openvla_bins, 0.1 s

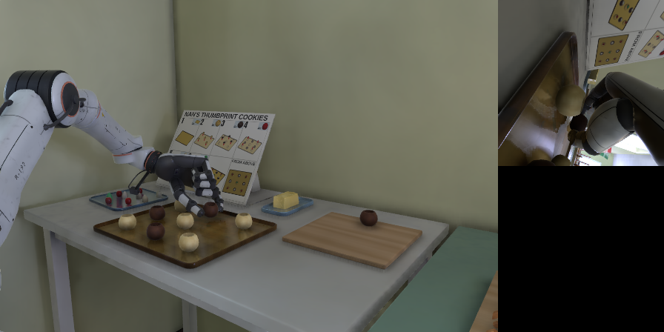R -106 112 1056, 52 62 -59, 80 -12 58, 22, tips 22 37 177, 22 95 178, 9 64 89, -14 60 80, -31 59 73. Base. Camera 343, -1 -98 -19

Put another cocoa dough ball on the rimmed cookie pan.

129 130 128 128 128 128 12 127 124 129 127 132 129 128 128 128 128 128 128 128 128 128 128 128 128
